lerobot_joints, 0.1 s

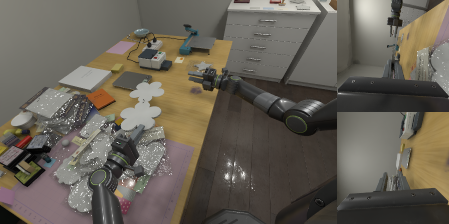R joints 32 2 52 101 -32 157, 739 -75 898, 79 62 -3, 11 -20 -97, 28. L joints -1 26 89 116 -48 2, 524 247 896, 67 -74 -2, -7 -3 -100, 7. Torso joints 747. Camera 153 265 1352, 65 -22 -73, -39 -92 -6
{"right_j1.pos": 32.0, "right_j2.pos": 2.2, "right_j3.pos": 52.4, "right_j4.pos": 101.2, "right_j5.pos": -32.3, "right_j6.pos": 157.4, "right_grip.pos": 26, "left_j1.pos": -1.3, "left_j2.pos": 25.9, "left_j3.pos": 89.0, "left_j4.pos": 116.4, "left_j5.pos": -48.5, "left_j6.pos": 2.0, "left_grip.pos": 7, "t1.pos": 746.9}

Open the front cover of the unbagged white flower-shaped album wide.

{"right_j1.pos": 32.0, "right_j2.pos": 2.2, "right_j3.pos": 52.4, "right_j4.pos": 101.2, "right_j5.pos": -32.3, "right_j6.pos": 157.3, "right_grip.pos": 26, "left_j1.pos": -4.8, "left_j2.pos": 32.4, "left_j3.pos": 87.7, "left_j4.pos": 126.3, "left_j5.pos": -48.3, "left_j6.pos": -2.9, "left_grip.pos": 6, "t1.pos": 746.9}
